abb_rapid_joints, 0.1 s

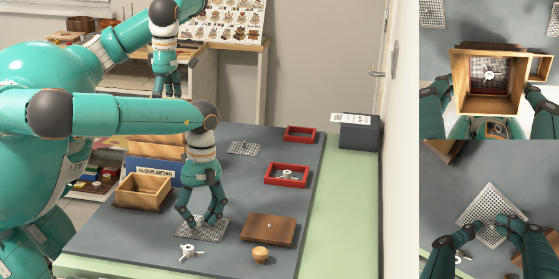R joints 124 74 -97 99 105 -78 3, 536 -247 33, 0 0 -100, 71 71 0, 23, tips 0 -21 145, 12 20 146, -12 20 146. L joints 143 50 -78 110 -59 91 1, 374 9 191, 0 -1 -100, -1 -100 1, 110, tips 0 65 146, 12 -63 147, -12 -63 147. Torso joints 380. Base. Camera 832 -1354 688, -23 90 -38, 97 25 1
T_ROB_R: MoveAbsJ [124.3,74.2,-96.9,98.6,104.9,-78.1,3.0], vmax, fine, tool0;
T_ROB_R: g_MoveTo 23.5;
T_ROB_R: Set_thumb [0.0,-20.6,145.0];
T_ROB_R: Set_index [11.5,19.9,146.4];
T_ROB_R: Set_middle [-11.5,20.1,146.5];
T_ROB_L: MoveAbsJ [143.0,50.3,-77.6,109.6,-58.7,90.6,0.9], vmax, fine, tool0;
T_ROB_L: g_MoveTo 110.3;
T_ROB_L: Set_thumb [0.0,64.8,146.5];
T_ROB_L: Set_index [11.5,-62.7,147.3];
T_ROB_L: Set_middle [-11.5,-62.6,147.0];
Set_torso [380.2];
Set_base [0.0,0.0,0.0];

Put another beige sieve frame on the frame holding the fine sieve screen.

T_ROB_R: g_MoveTo 24.2;
T_ROB_R: Set_thumb [0.0,-21.2,145.0];
T_ROB_R: Set_index [11.5,19.9,146.5];
T_ROB_R: Set_middle [-11.5,20.5,146.6];
T_ROB_L: MoveAbsJ [142.8,50.2,-77.7,109.6,-59.0,90.4,1.0], vmax, fine, tool0;
T_ROB_L: g_MoveTo 95.3;
T_ROB_L: Set_thumb [0.0,38.5,148.8];
T_ROB_L: Set_index [11.5,-41.0,149.3];
T_ROB_L: Set_middle [-11.5,-41.6,148.9];
